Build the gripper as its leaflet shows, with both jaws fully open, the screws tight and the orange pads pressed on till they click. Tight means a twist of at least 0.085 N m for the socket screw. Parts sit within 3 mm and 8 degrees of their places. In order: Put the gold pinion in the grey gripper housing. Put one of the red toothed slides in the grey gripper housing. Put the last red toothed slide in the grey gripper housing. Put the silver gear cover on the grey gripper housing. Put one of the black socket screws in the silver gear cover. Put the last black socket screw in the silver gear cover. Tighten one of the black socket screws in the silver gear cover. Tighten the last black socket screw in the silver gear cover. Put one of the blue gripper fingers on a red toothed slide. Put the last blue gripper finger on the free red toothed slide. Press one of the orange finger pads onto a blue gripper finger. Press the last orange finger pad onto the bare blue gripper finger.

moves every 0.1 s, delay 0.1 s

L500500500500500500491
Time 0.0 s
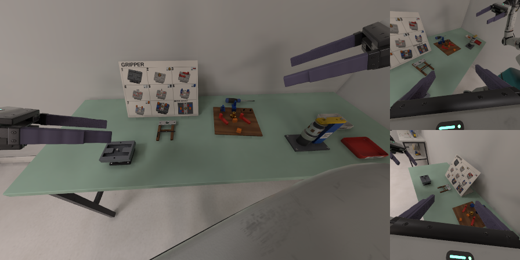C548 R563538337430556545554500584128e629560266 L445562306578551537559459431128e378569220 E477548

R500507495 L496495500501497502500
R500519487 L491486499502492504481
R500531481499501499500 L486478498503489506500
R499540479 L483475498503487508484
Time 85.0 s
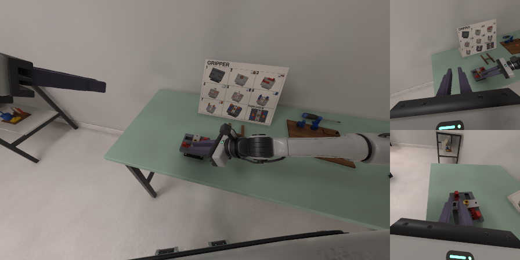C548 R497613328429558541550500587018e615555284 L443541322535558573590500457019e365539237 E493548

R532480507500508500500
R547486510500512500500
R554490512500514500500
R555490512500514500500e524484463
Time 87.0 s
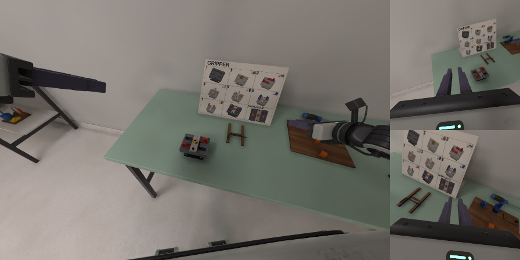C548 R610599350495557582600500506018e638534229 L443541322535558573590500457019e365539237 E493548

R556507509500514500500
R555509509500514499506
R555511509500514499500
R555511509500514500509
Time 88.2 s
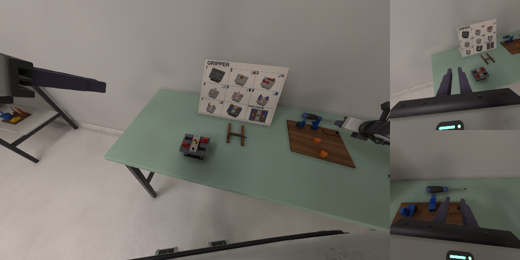C548 R682614361543557569585500447033e636541249 L443541322535558573590500457019e365539236 E493548

R505509501500502500500
hold
hold
hold
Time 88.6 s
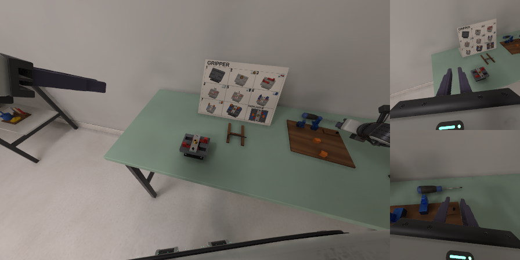C548 R686618361546557568582500443033e635543253 L443541322535558573590500457019e365539237 E493548

R500501500
hold
hold
hold
R500508500500500500492
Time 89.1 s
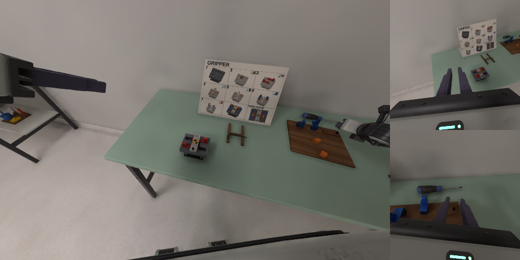C548 R686618361546557568582500443033e635543253 L443541322535558573590500457019e365539237 E493548

R501516499499500500487
R501518499
R501514499
R500508500
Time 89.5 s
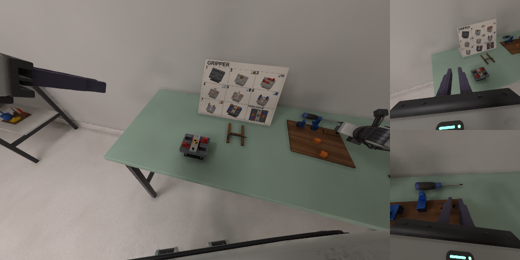C548 R686624361546558567582500443020e634545255 L443541322535558573590500457019e365539236 E493548

hold
hold
R499500500500501500480
hold
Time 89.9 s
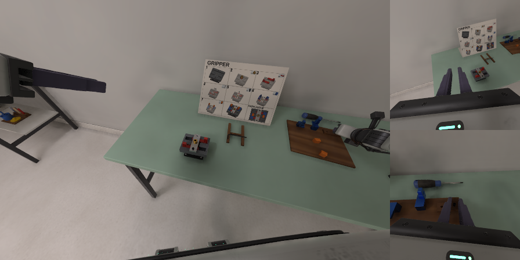C548 R686626361546558567582500443020e633546256 L443541322535558573590500457019e365539237 E493548

hold
R500500500
hold
hold
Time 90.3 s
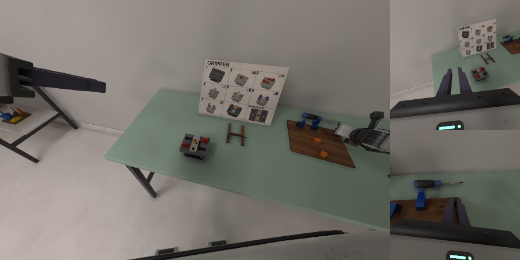C548 R686626361547558567582500443008e633546256 L443541322535558573590500457019e365539237 E493548

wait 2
R500494500
R499487500500499500500
R492482499500497500500
R482481499500495500500
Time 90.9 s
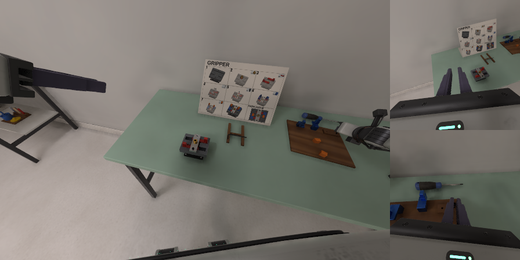C548 R685622361546558567583500444008e634545255 L443541322535558573590500457019e365539236 E493548

R467482499500492500500
R454483499500488500500
R448484498500486500500
R447485498500486500500
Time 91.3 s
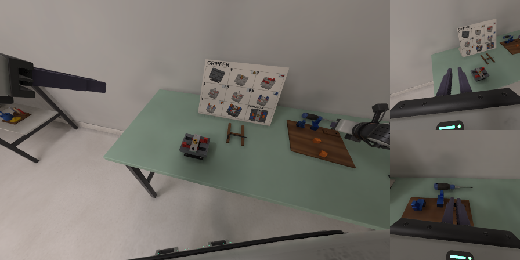C548 R669614361537558573590499456008e636540247 L443541322535558573590500457019e365539237 E493548

R447485498500486500500
R447486498500486501500e502496485
R447487498500486501500e501498487 Le501498498
R446487498500485500500e501498490
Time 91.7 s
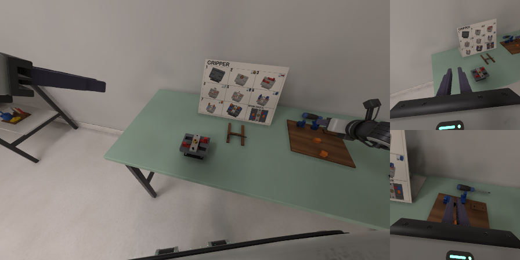C548 R646607360521558579597499475008e638536239 L443540322535558573590500457019e365539237 E493548

R446488497500485500500e502497492
R446489497500486501500e501498495
R445491497500486501500e500499499
R445493496500486500500e500500501
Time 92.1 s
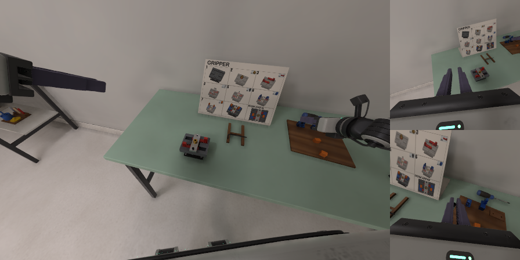C548 R622602358503558582600500497008e638536235 L443540322535558573590500457019e365538236 E493548

R445493496500485500500
R445494496500485501500
R445495496500486501500
R444496496500486500500
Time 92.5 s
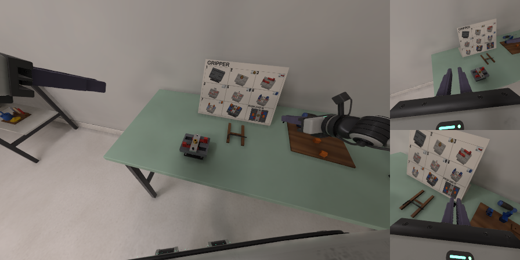C548 R597599357485558580598500519008e638536237 L443541322535558573590500457019e365538236 E493548

R444497496500485500500
R445499495500485500500
R446500495500486500500
R445502494500486500500
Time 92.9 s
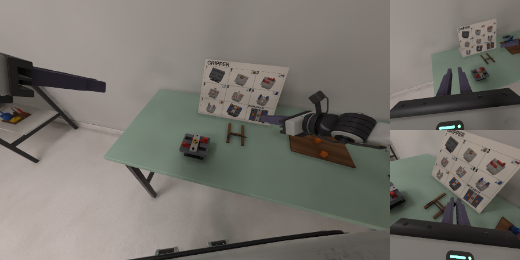C548 R573598355468558575592499540008e637538244 L443540322535558573590500457019e365538236 E493548

R445503495500486500500
R445503495500486501500e492505529
R446504494500485501500
R446504494500485500500
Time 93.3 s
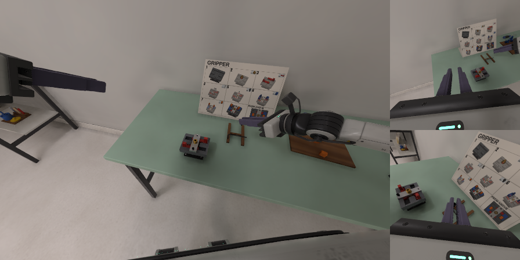C548 R548599352452557567581499558008e634541256 L443541322535558573590500457019e365538236 E493548

R446507494499486500500
R447508494500486500500
R447508493500486500500
R448508494500487500500e476505534
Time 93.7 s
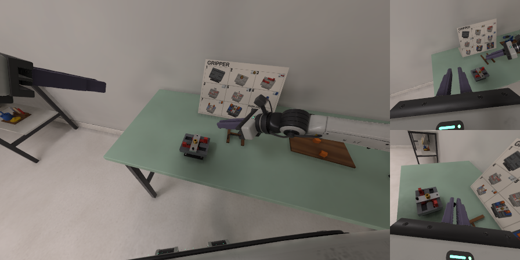C548 R524602350439558554566499575008e627545270 L443541322535558573590500457019e365538236 E493548

R451508494500487500500e475502532
R457508494500488500500e476503527
R471511496500492500500e483503518
R485513498e489505510
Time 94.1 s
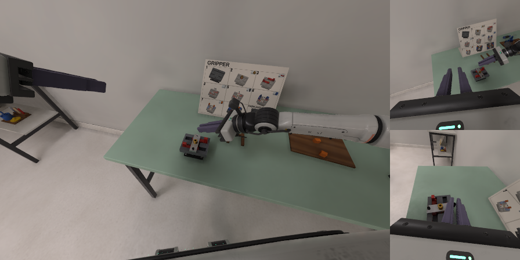C548 R504606347430558542551499586008e616547284 L443541322535558573590500457019e365538236 E493548

R495509499500499501500e496504503
Re501502499
hold
hold
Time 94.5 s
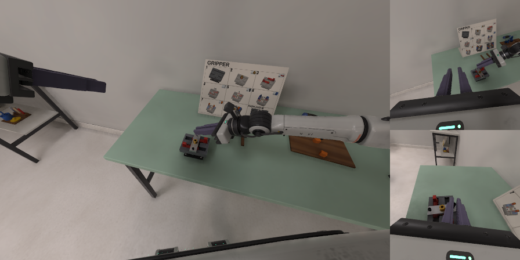C548 R502609347429557541550500587008e614548287 L443541322535558573590500457019e365538236 E493548

hold
R500501500
R500503500500500499500
R500505501
R500505501
R500505500
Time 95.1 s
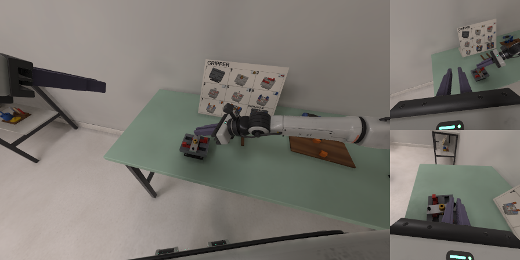C548 R502611347430558541550499587008e613549287 L443541322535558573590500457019e365538236 E493548

R500505500
R500505500
R500505500
R500504500
